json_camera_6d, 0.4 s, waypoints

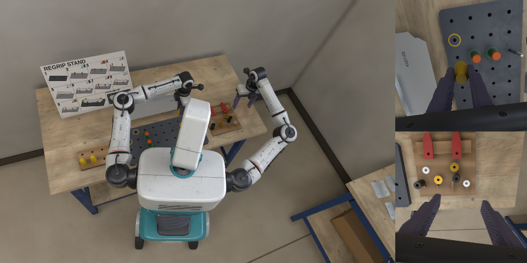R 243 -141 1436, -15 48 87, 97 -10 22, 77. L -94 -114 1432, -15 49 86, 36 84 -41, 25. Base. Camera 1328, 15 -48 -87
{"right": {"position": [0.243, -0.141, 1.436], "rotation": [-0.189, -0.873, 0.449, 0.971, -0.098, 0.218], "gripper": 0.077}, "left": {"position": [-0.094, -0.114, 1.432], "rotation": [0.920, -0.249, 0.303, 0.362, 0.836, -0.411], "gripper": 0.025}, "base": [0.000, 0.000, 0.000]}

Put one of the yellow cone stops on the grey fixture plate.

{"right": {"position": [0.242, -0.141, 1.436], "rotation": [-0.189, -0.873, 0.449, 0.971, -0.097, 0.219], "gripper": 0.077}, "left": {"position": [-0.058, -0.122, 1.478], "rotation": [0.921, -0.254, 0.296, 0.361, 0.840, -0.404], "gripper": 0.000}, "base": [0.000, 0.000, 0.000]}
